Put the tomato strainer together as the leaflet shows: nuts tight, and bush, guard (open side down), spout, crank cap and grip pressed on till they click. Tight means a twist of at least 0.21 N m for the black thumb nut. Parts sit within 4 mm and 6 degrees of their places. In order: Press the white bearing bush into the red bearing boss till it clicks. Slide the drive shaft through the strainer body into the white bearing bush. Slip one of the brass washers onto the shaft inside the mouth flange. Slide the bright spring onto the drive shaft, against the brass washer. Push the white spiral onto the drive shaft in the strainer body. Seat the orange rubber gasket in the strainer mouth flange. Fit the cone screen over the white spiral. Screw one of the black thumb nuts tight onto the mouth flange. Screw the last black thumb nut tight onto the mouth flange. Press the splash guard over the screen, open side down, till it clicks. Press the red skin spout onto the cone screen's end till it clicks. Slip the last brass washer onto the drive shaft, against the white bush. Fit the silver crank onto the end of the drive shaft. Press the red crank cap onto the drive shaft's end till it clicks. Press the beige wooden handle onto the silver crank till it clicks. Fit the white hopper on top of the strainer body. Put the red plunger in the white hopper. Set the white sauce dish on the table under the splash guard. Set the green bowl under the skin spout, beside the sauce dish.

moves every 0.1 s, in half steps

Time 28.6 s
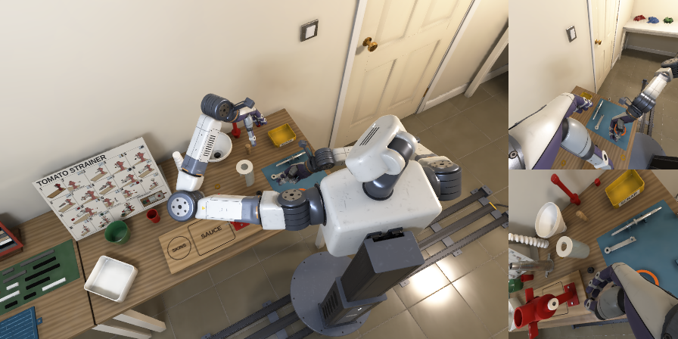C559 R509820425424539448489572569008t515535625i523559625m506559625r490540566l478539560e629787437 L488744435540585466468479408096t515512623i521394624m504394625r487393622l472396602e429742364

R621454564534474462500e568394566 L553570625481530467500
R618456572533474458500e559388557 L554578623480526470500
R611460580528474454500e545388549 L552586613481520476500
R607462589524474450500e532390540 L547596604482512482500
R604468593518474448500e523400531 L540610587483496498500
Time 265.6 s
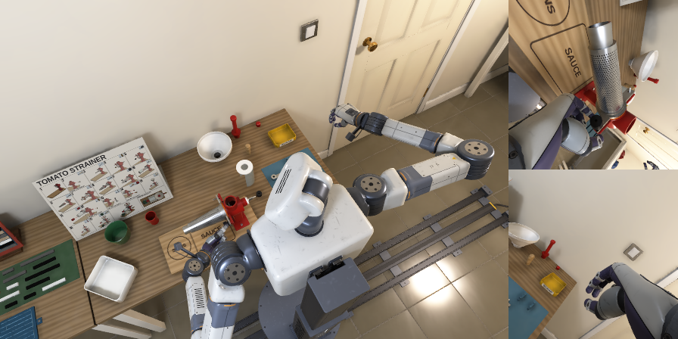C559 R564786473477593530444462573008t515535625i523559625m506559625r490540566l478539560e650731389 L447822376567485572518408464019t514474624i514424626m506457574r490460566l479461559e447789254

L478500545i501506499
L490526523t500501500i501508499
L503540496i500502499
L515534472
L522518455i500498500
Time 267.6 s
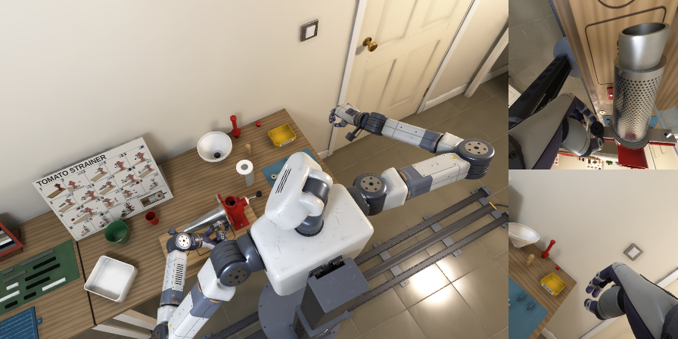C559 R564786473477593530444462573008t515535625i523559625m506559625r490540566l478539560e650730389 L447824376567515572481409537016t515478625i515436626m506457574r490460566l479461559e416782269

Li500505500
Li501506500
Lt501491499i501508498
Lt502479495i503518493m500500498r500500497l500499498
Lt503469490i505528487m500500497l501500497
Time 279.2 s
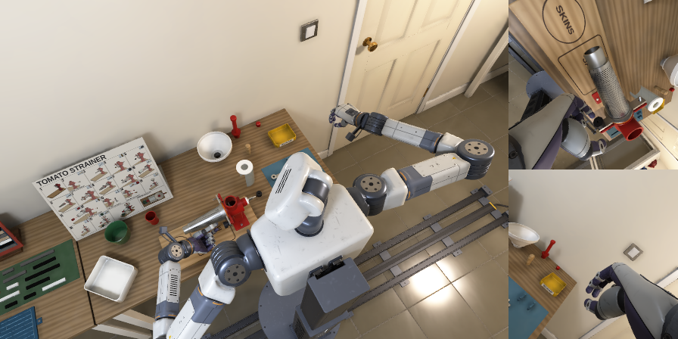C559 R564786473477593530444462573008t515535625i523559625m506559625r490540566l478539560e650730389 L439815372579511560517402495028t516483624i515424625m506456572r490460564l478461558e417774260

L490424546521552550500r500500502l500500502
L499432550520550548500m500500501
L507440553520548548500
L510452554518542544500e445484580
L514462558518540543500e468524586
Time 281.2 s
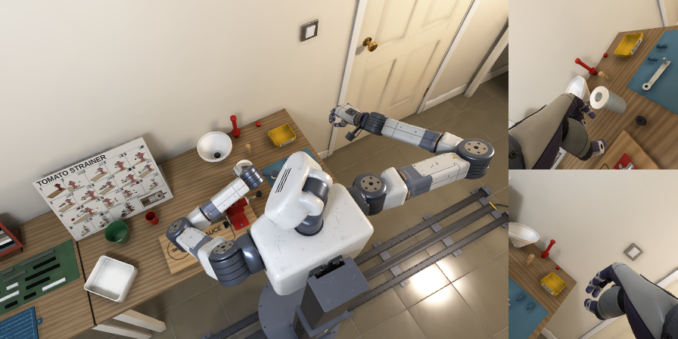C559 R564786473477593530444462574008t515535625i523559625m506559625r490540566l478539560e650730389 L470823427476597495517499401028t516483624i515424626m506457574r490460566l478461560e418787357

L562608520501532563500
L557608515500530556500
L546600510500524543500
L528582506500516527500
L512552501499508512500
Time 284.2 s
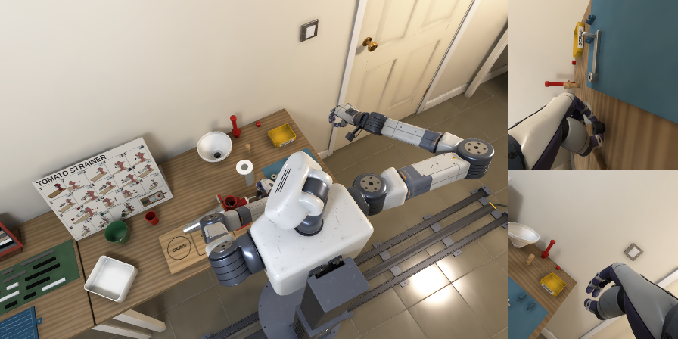C559 R564786473477593530444462573008t515535625i523559625m506559625r490540566l478539560e650730389 L481862431436577505493501400011t515473624i517437625m506456569r490460561l479460556e442796364

hold
Li501518494m500500497r500499497l500500498
L500496500
L496474500498502496500m500500497r500499498l500499498
L490446498494502489500
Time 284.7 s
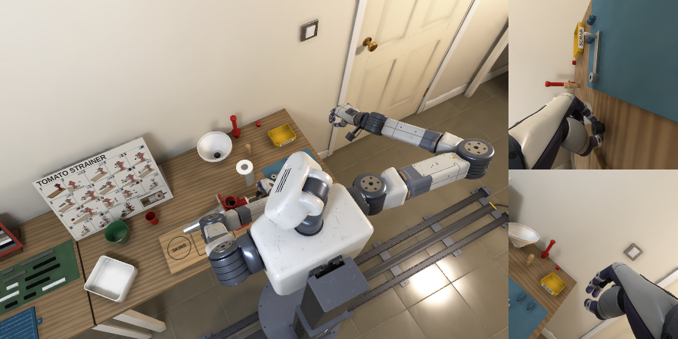C559 R564786473477593530444462573008t515535625i523559625m506559625r490540566l478539560e650730389 L481860431437577505493500400011t515473624i515437625m506456565r490459558l478460553e441796364

L474418498491502469500t503481494m500499498r500499498l500499499
L460402496485502449500e392456475
L448402495483502437500e381448460
L447410494481502433500r500498499l500499499
L449422493480500436500
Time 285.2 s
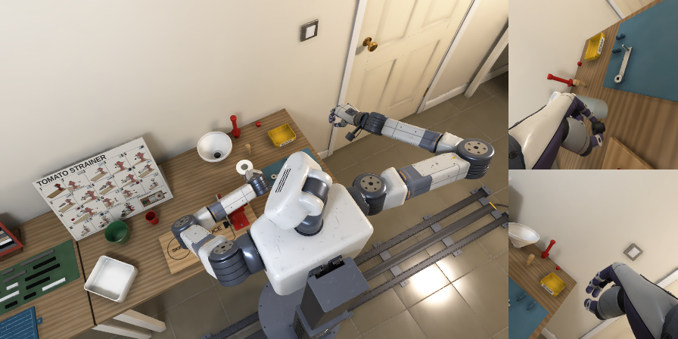C559 R564786473477593530444462573008t515535625i523559625m506559625r490540566l478539560e650730389 L473840429472596496489492401012t515472624i515436625m506455563r490458556l478459551e418786356

L448426495482498439500
L448432495483496441500
L446436492481494442500
L442442487480490443500
L435446484478486444500
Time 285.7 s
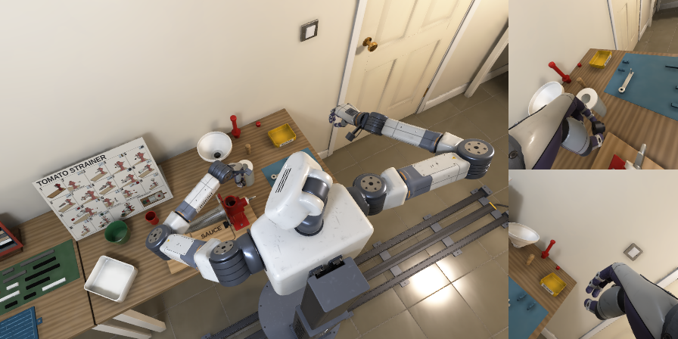C559 R564786473477593530444462573008t515535625i523559625m506559625r490540566l478539560e650730389 L462823427520596480487483402011t515472624i515436625m506455563r490457555l478458551e402777344

L429446476474480446500
L424446467470472446500
L420454458464462451500
L416466451458456458500e469470440
L418482446454454467500
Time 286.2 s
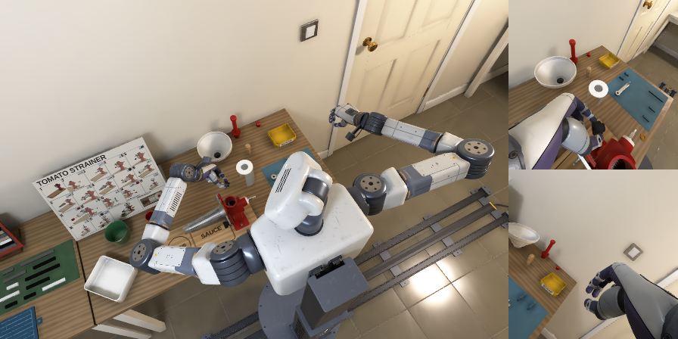C559 R564786473477593530444462573008t515535625i523559625m506559625r490540566l478539560e650730389 L445810418564571470501460408011t515472624i515436625m506455563r490457555l478458551e393771330

L422496446449456475500
L430508448443458477500
L436516454441462481500
L443526460438466480500
L449534468437472478500
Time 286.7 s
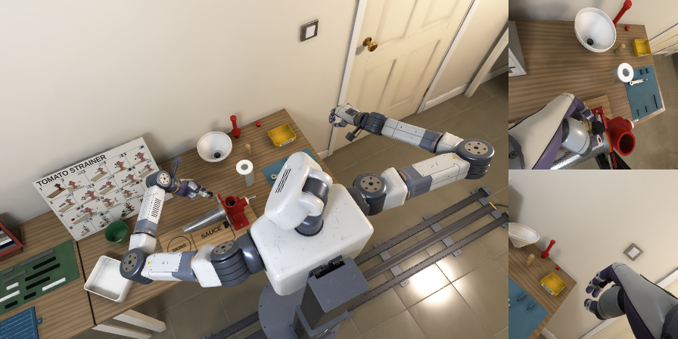C559 R564786473477593530444462573008t515535625i523559625m506559625r490540566l478539560e650731389 L429811406586542470518422440011t515472624i515436625m506455563r490457555l478458551e390766322

L458544475433476476500
L465550480433480476500
L476552488434482473500
L486552494438484471500
L509540504452488477500
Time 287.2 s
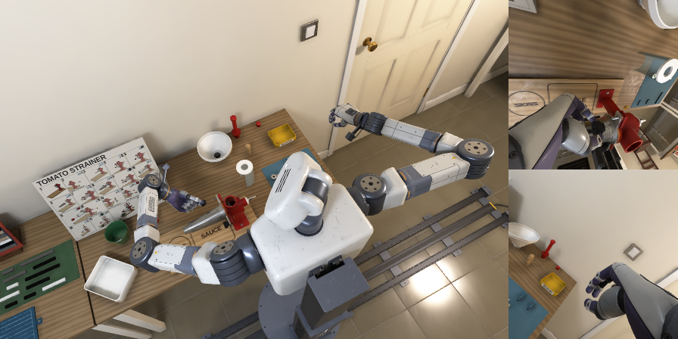C559 R564786473477593530444462574008t515535625i523559625m506559625r490540566l478539560e650731389 L421821401596505474503400494011t515472624i515436626m506455563r490457555l478458551e395772335

L527528513469492484500
L526512511
L513506504495500498500
L503500501
hold
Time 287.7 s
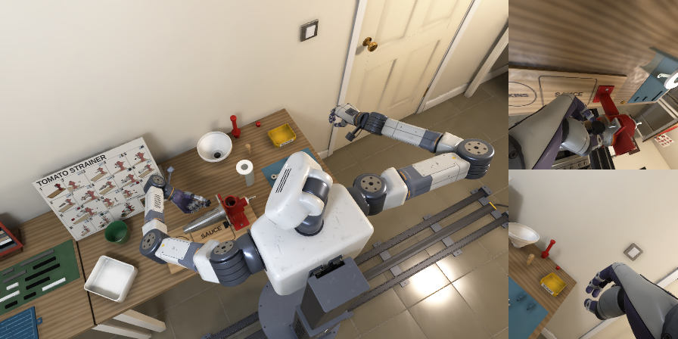C559 R564786473477593530444462573008t515535625i523559625m506559625r490540566l478539560e650731389 L425824403597495477497400508011t515472624i515436626m506455563r490457555l478458551e399775341

hold
L503500501
L507498501499498503500
L510498502
L511498503
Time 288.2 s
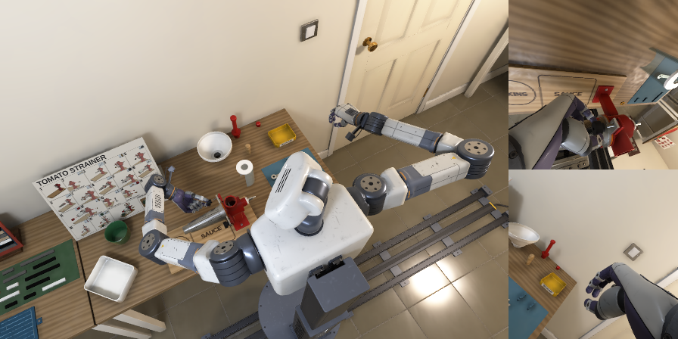C559 R564786473477593530444462573008t515535625i523559625m506559625r490540566l478539560e650731389 L426824404597496478498400509011t515472624i515436626m506455563r490457555l478458551e399775340

L512500505500498500500
L510500506
L506500503
L506500503
L508500503
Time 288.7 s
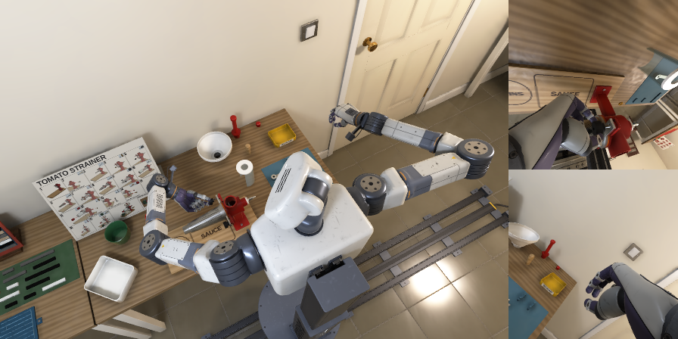C559 R564786473477593530444462573008t515535625i523559625m506559625r490540566l478539560e650731389 L429824405598496478498400508011t515472624i515436626m506455563r490457555l478458551e399775340

L509500504
L509500504e498496505
L512500505
L512502505
L509502504
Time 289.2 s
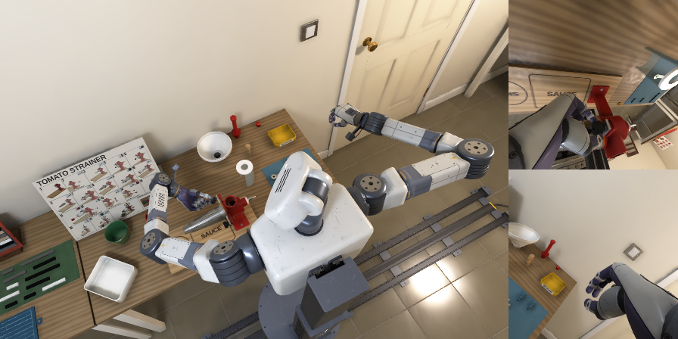C559 R564786473477593530444462573008t515535625i523559625m506559625r490540566l478539560e650730389 L431824406598496478498400508012t516473624i515437625m506455563r490457555l478458551e399775341

L505500502
L504500500
hold
hold
L504500500506500503500
L503498501519500510500
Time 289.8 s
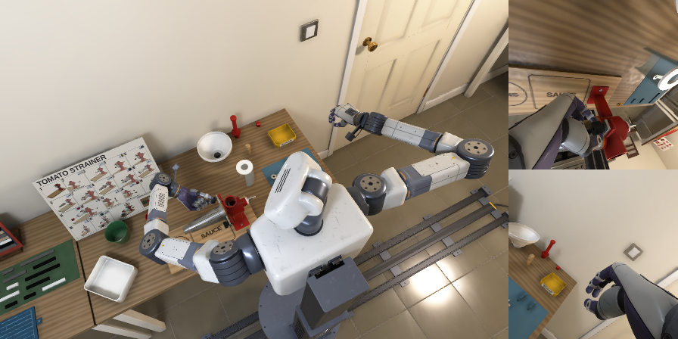C559 R564786473477593530444462573008t515535625i523559625m506559625r490540566l478539560e650730389 L431824406598498478499400506012t515473624i515437625m506455563r490457555l478458551e399775341

L503496501531500516500
L504496500536500517500
L502496499537500519500
L502496499537500519500
L504496500531500516500
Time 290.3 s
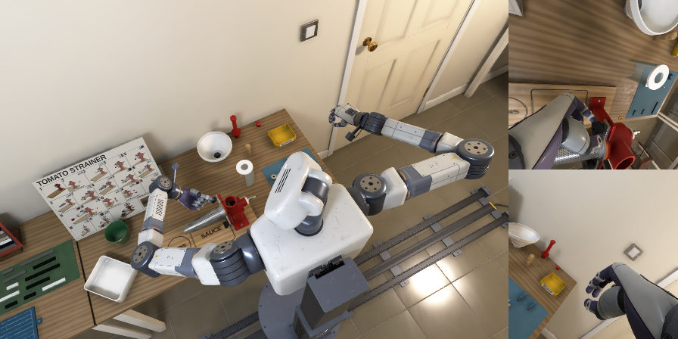C559 R564786473477593530444462573008t515535625i523559625m506559625r490540566l478539560e650730389 L431824406596519480514404476012t515473624i515437625m506455563r490457555l478458551e395773329

L504498500518500509500
L503500501
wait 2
L503500501t501490498i501510497
L499498503t500499500i500501500
L499494512t500502500i500498500
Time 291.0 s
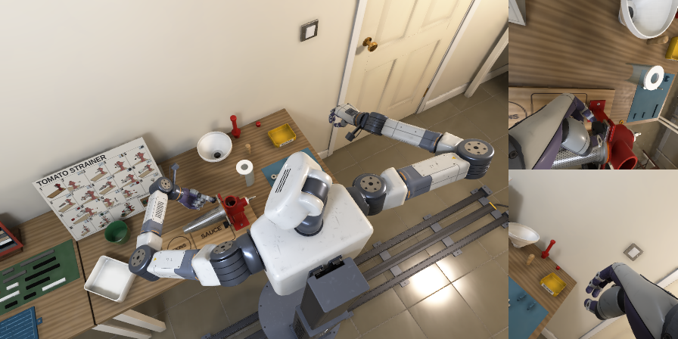C559 R564786473477593530444462573008t515535625i523559625m506559625r490540566l478539560e650730389 L431824406596522481516405472013t515473624i515436626m506455563r490457555l478458551e394773326

L499492521t500503500i500497500
L500506518
L502524504t500501500i500497500m500500502r500501501l500501501
L513526477m500501505r500501502
L522514459t500497500m500501505r500503503l501503503
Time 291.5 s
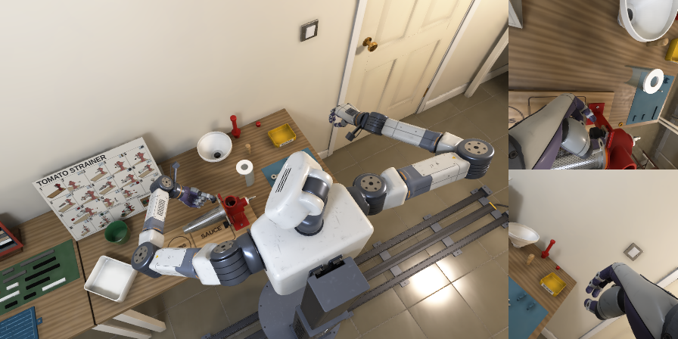C559 R564786473477593530444462574008t515535625i523559625m506559625r490540566l478539560e650730389 L432826408596522482516405472022t517481625i515431626m506456565r490458556l478459552e395774328

L521494458t498493500m500501503r500502503
L510474477t498492499m500500502l501501502
L495464507t499497500m500500502r500500502l501500502
L483470532t499500500m500500502r500500502l500499504
L476488544t500501500m500500502
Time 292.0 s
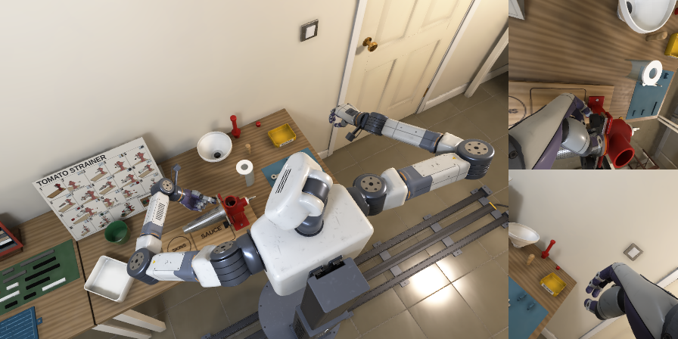C559 R564786473477593530444462573008t515535625i523559625m506559625r490540566l478539560e650731389 L433821405596522481516405472018t515474624i514426626m506457570r490460561l479461556e393772325

L478504545t500501500i501506499m500500502r500500502
L489526522i501508499m500500502r500500502l500500501
L503538494i500503499m500500502l501500501
L517532467i500501500m500500502r500500502
L524516454i500499500r500500502l500500501
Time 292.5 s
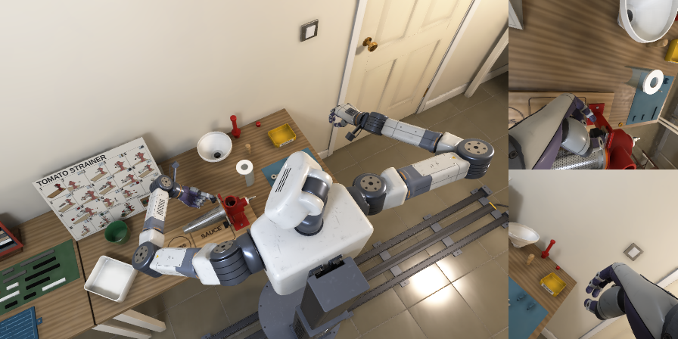C559 R564786473477593530444462573008t515535625i523559625m506559625r490540566l478539560e650730389 L431826409596521482516405472020t518479625i515432625m506457573r491460563l479460558e395774328

L526498455e487488457
L515478477t497493499r500500502
L496464509
L483468533t500499500m500500501
L476486544t501500500
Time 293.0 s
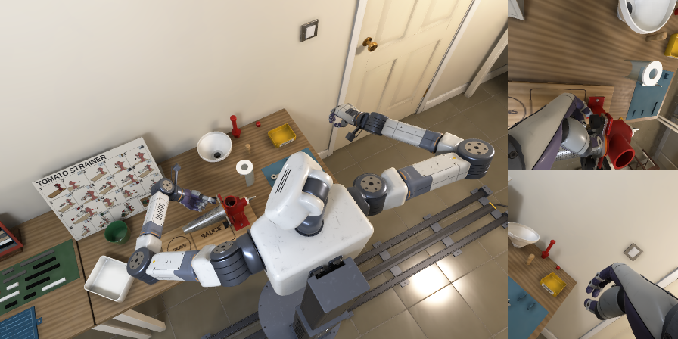C559 R564786473477593530444462573008t515535625i523559625m506559625r490540566l478539560e650730389 L433822405596522481516405472018t514474624i514426626m507457574r491460566l478460559e393772325

L477504543t501501500i501505499
L492524520i501507499
L507536492i500502500
L518530466
L521514453
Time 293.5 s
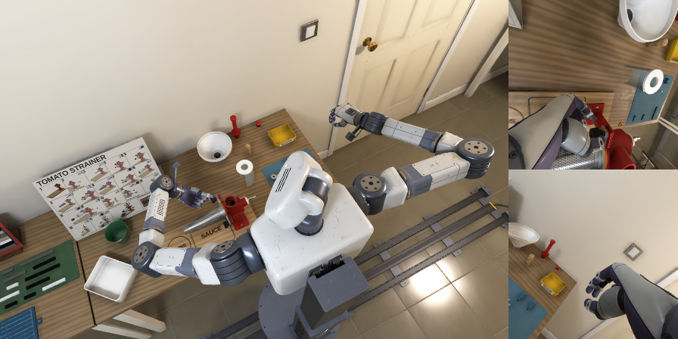C559 R564786473477593530444462573008t515535625i523559625m506559625r490540566l478539560e650730389 L431826408596522482516405472020t518480625i515432625m507457574r491460566l478460559e395774328

L523494457t497495500
L513474477t497493499
L497464508t499497500
L485470532t499500500
L477488543t500501500i500501500
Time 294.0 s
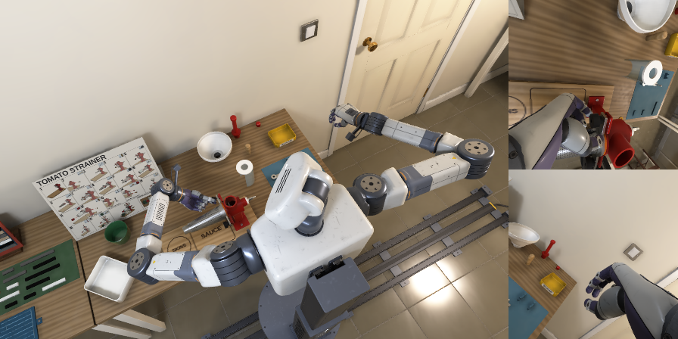C559 R564786473477593530444462573008t515535625i523559625m506559625r490540566l478539560e650730389 L433822405596522481516405472018t515474624i514426626m507457574r491460566l478460559e393772325

L477504543
L490524519i501508499
L503536494i500503499
L517530467i500501500
L522514455i500499500
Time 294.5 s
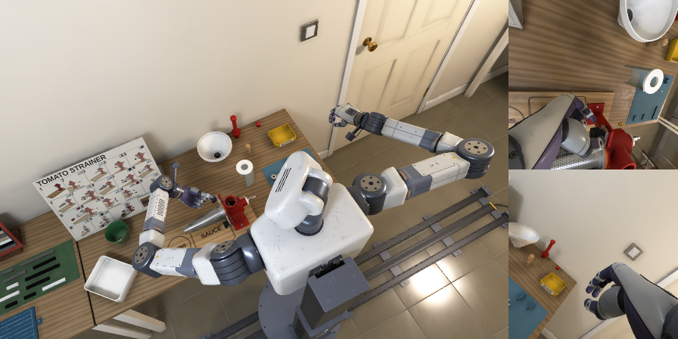C559 R564786473477593530444462573008t515535625i523559625m506559625r490540566l478539560e650730389 L431825408596521482516405472020t517480625i515432625m507457574r491460566l478460559e395774328

L523496457
L511476478t498494499e485482476
L496464509t500498500
L485468532
L480488544
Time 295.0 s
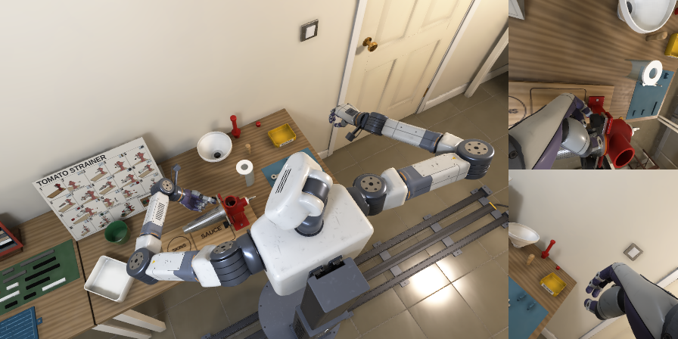C559 R564786473477593530444462573008t515535625i523559625m506559625r490540566l478539560e650731389 L433821405596522481516405472018t515475624i514426626m507457574r491460566l478460559e393772324

L478504545i501506499
L489526522i501508499
L503538494i500503500
L517530467i500501500
L522516455i500499500
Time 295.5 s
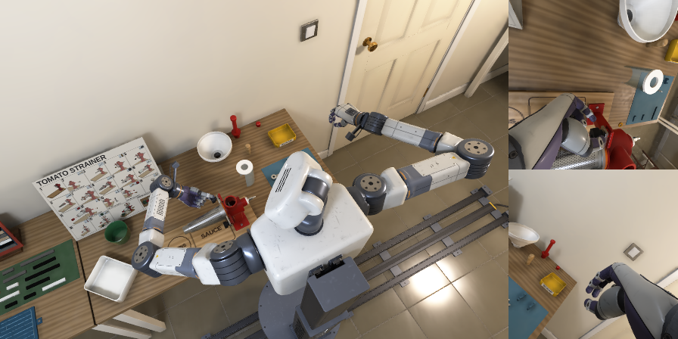C559 R564786473477593530444462573008t515535625i523559625m506559625r490540566l478539560e650730389 L431825409596522482516405472020t518479625i515432625m507457574r491460566l478460559e395774328

L523512461
L510506481t497493499
Lt499497499
hold
Lt500501500
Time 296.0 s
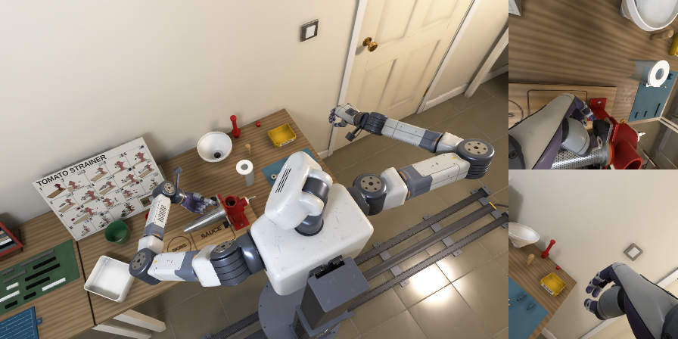C559 R564786473477593530444462573008t515535625i523559625m506559625r490540566l478539560e650731389 L434827404596522481516405472015t514474624i515431625m507457574r491460566l478460559e394774324

L503490496
L504476491
L500464500
L489464522
L480478540
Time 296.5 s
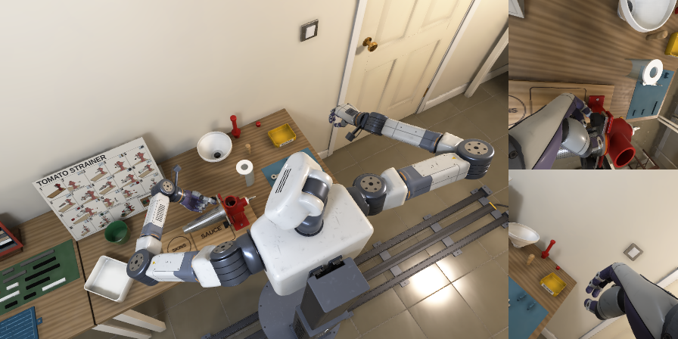C559 R564786473477593530444462573008t515535625i523559625m506559625r490540566l478539560e650731389 L434822404596522481516405472018t514475624i515427626m507457574r491460566l478460559e393772323

L476496550
L483516538i501509499
L498534510
L511536478i500502500
L518524457i500499500
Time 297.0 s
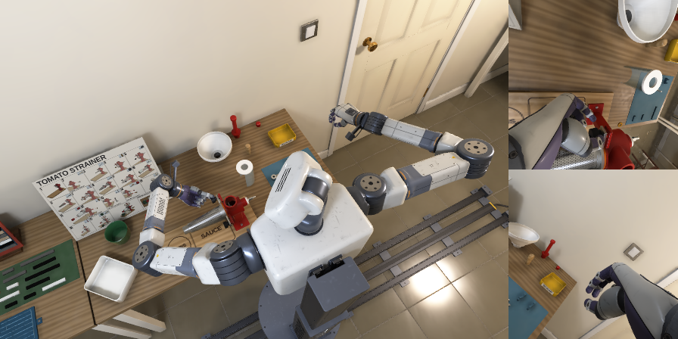C559 R564786473477593530444462574008t515535625i523559625m506559625r490540566l478539560e650730389 L431825410596521482516405472018t516477624i515432625m507457574r491460566l478460559e395774329

L523506452i500499500
L519486463t497494499e485484463
L505466493t499495500
L490464521t500499500
L483478536
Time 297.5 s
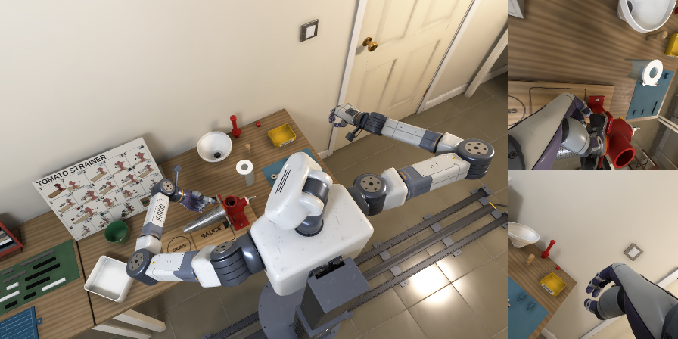C559 R564786473477593530444462573008t515535625i523559625m506559625r490540566l478539560e650731389 L434822404596522481516405472017t515475624i515428626m507457574r491460566l478460559e393772324

L476494546
L482514534i501509499
L497534506
L510538477i500502500
L521526458i500499500
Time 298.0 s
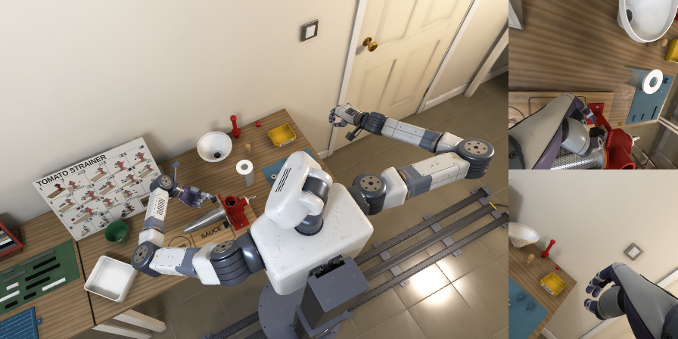C559 R564786473477593530444462574008t515535625i523559625m506559625r490540566l478539560e650731389 L431825409596522482516405472019t517478625i515432625m507457574r491460566l478460559e395774329

L524506454i500499500
L518486466t498493499
L503466494
L490462521t500499500
L479476538
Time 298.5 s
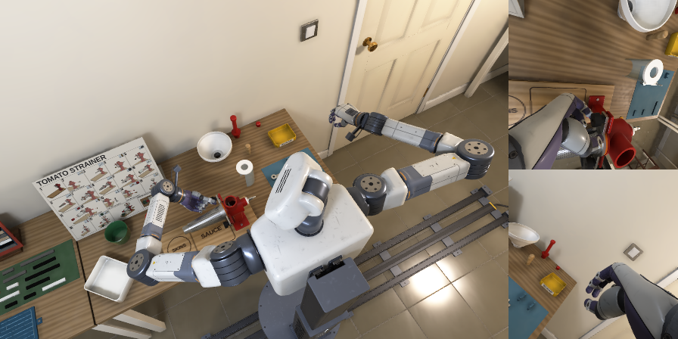C559 R564786473477593530444462573008t515535625i523559625m506559625r490540566l478539560e650731389 L434822404596522481516405472017t515474624i515428626m507457574r491460566l478460559e393772323

L475494547
L483514536i501508499
L497532511i501507499
L510536481i500502500
L521524458i500499500
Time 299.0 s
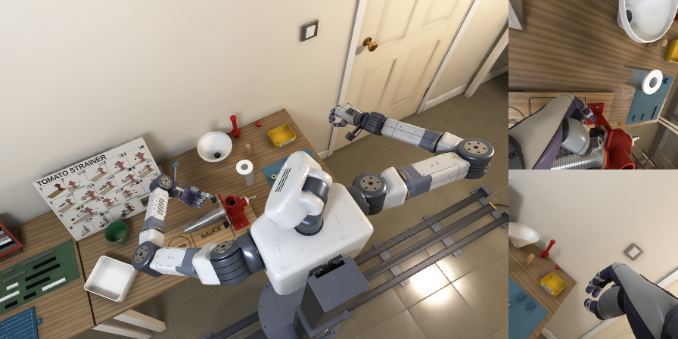C559 R564786473477593530444462574008t515535625i523559625m506559625r490540566l478539560e650731389 L431825409596521482516405472017t517477625i515432625m507457574r491460566l478460559e395774329

L524506454i500499500e489492456
L519486463t497494499
L503468494
L490464519t500499500
L482478539
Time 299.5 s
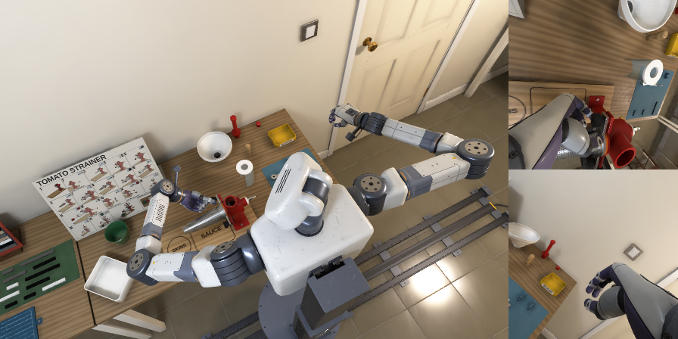C559 R564786473477593530444462573008t515535625i523559625m506559625r490540566l478539560e650730389 L433822404596522481516405472017t515475624i515428626m507457574r491460566l478460559e393772324

L477496548t500501500
L483516536i501509499
L496534509
L510536479i500501500
L521524458
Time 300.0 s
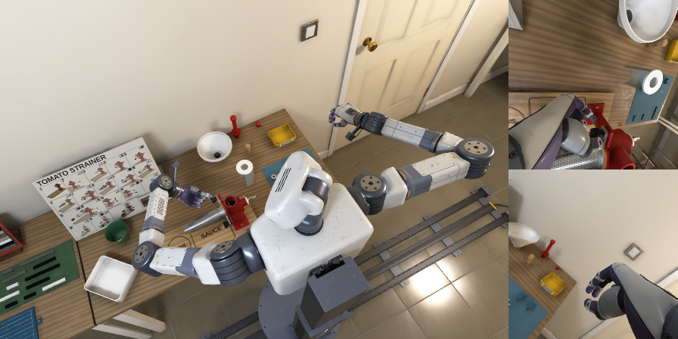C559 R564786473477593530444462574008t515535625i523559625m506559625r490540566l478539560e650730389 L431825409596521482516405472018t517478624i515432625m507457574r491460566l478460559e395774329

L524506454t498497500
L519486463t497493500
L503466494
L489462522t500499500
L481476541
